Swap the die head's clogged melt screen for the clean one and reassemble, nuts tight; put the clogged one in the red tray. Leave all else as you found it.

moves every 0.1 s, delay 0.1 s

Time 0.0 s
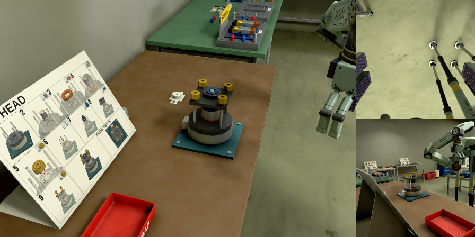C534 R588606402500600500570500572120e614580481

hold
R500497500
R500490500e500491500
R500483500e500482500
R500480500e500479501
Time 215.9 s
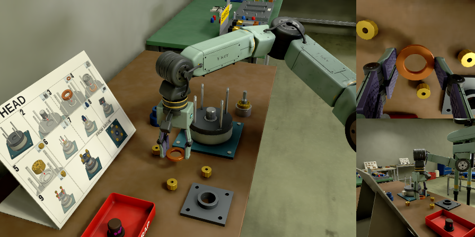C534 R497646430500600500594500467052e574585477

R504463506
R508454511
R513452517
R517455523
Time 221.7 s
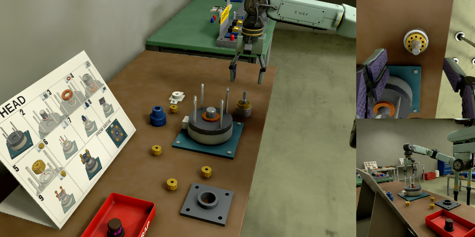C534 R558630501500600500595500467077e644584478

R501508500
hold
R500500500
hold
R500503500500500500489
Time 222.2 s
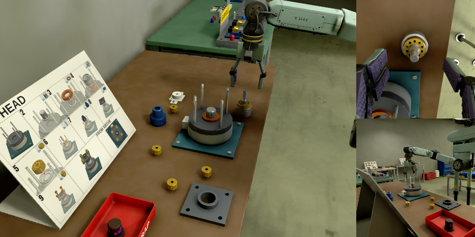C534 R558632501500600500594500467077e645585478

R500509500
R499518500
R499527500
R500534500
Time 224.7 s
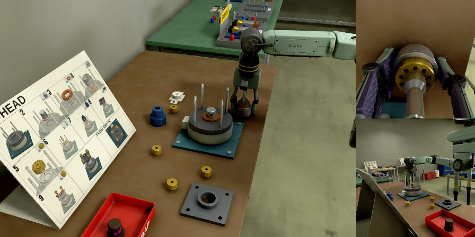C534 R558656501500600500594500467054e646597480

R500475500
R500477500
R500484500
hold
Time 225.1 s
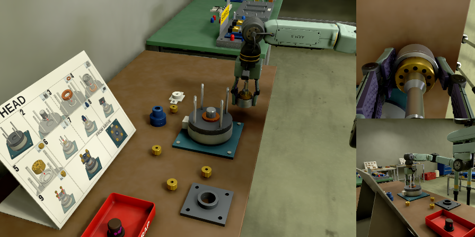C534 R558647501500600500594500467054e646593479

hold
hold
hold
R500487499
R499475498
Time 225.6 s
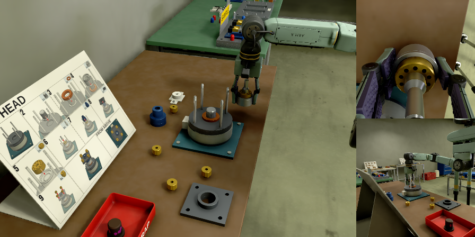C534 R558647501500600500594500467054e645592479

R495461495
R490453491
R485451485
R480454479
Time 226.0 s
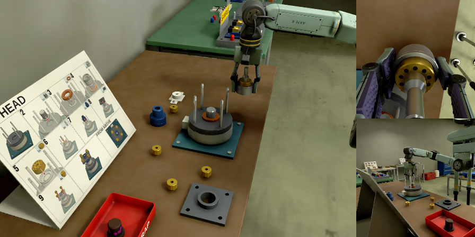C534 R556632499500600500594500467054e643585478

R476460473
R472467470
R469474466
R466480463e465492503
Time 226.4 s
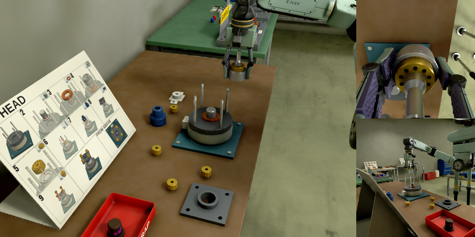C534 R545615488500600500594500467054e632575478

R465488463e462501506
R466497465
R473508472
R483517482
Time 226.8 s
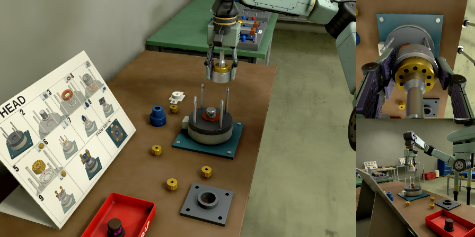C534 R530610473500600500594500467054e617573480

R493529492
R498537498
R501533500
R501523500
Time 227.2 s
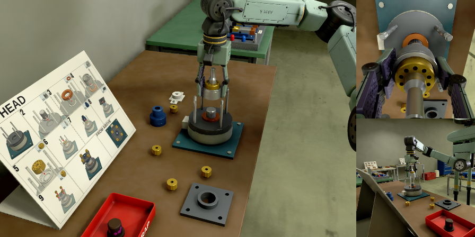C534 R525623468500600500594500467054e613577482

R501510500
hold
R500498500
hold
hold
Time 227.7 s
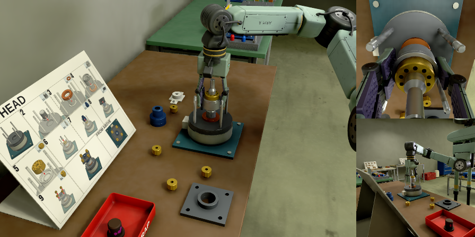C534 R525630468500600500594500467054e613580483

R500501499
R500504499
R500507499
R500507499
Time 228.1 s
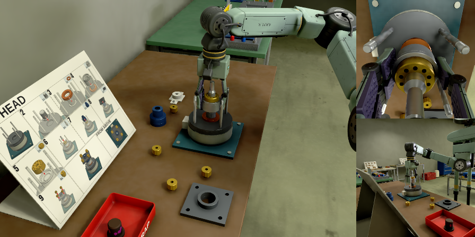C534 R525632468500600500594500467054e613581483

R500504499
R500501500
R500504500
R500509500
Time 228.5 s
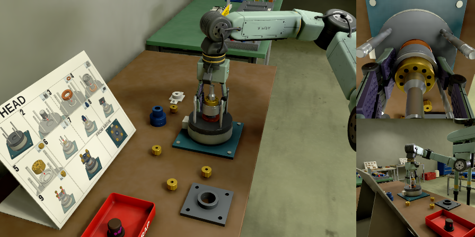C534 R525634468500600500594500467054e613582484

R500509500
R500507499
hold
hold
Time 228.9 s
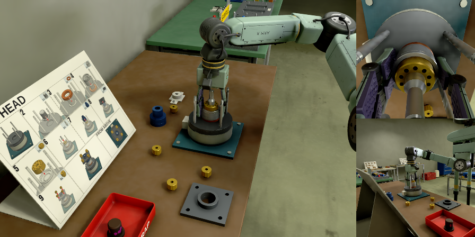C534 R525638468500600500594500467054e613584484

R500500500
hold
R500501500500500500514
R500501500500500500510
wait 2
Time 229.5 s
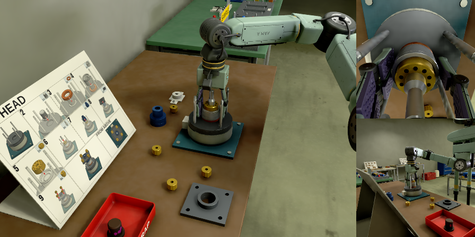C534 R525639467500600500594500467065e613584484

R500499500
R500491500
R500481500
R500468500
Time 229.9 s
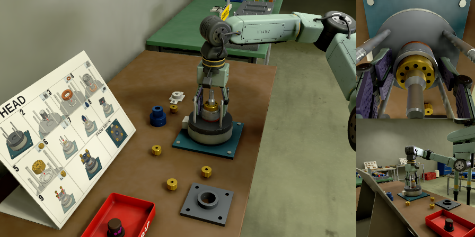C534 R525636468500600500594500467065e613584484

R500458500
R500455500
R499458500
R494470503
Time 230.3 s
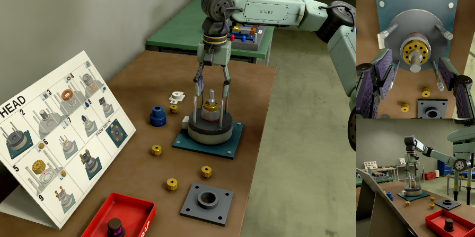C534 R525618468500600500594500467065e612576482

R487481507500500500512
R474490513
R462497518
R455504521
